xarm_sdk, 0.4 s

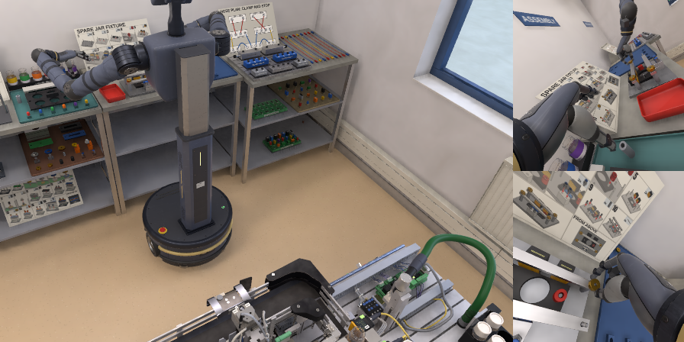R 525 -82 88, 0 0 -100, 99 -14 0, 3, tips 4 35 125, 27 61 126, 6 45 69, -10 42 62, -22 41 56. L 581 329 143, 15 -48 -86, -25 83 -50, 96, tips 15 12 123, 21 -106 124, 4 -106 125, -13 -107 122, -28 -104 102. Base. Camera -1597 701 1247, 61 -45 -65, -53 -84 8
right.set_servo_cartesian([524.8, -81.9, 87.9, 179.8, 0.2, 81.7])
right.set_gripper_position(28)
right.move_thumb(3.8, 34.7, 124.9)
right.move_index(27.5, 60.9, 126.3)
right.move_middle(6.1, 44.9, 68.9)
right.move_ring(-9.9, 42.0, 62.3)
right.move_little(-21.6, 41.1, 56.1)
left.set_servo_cartesian([581.5, 328.5, 143.1, -149.8, 0.0, -162.9])
left.set_gripper_position(850)
left.move_thumb(15.0, 12.0, 123.1)
left.move_index(21.1, -105.7, 124.2)
left.move_middle(4.0, -106.2, 125.3)
left.move_ring(-12.5, -106.9, 121.5)
left.move_little(-28.1, -104.4, 102.2)
base.move(0.0, 0.0, 0.0)

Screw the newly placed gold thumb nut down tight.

right.set_servo_cartesian([524.2, -82.1, 87.5, 179.9, 0.3, 81.7])
right.set_gripper_position(0)
right.move_thumb(16.7, 39.9, 121.8)
right.move_index(19.4, 53.6, 123.0)
right.move_middle(6.1, 44.9, 68.1)
right.move_ring(-9.9, 42.0, 62.4)
right.move_little(-21.1, 41.1, 55.3)
left.set_servo_cartesian([581.5, 328.7, 143.0, -149.8, 0.0, -162.9])
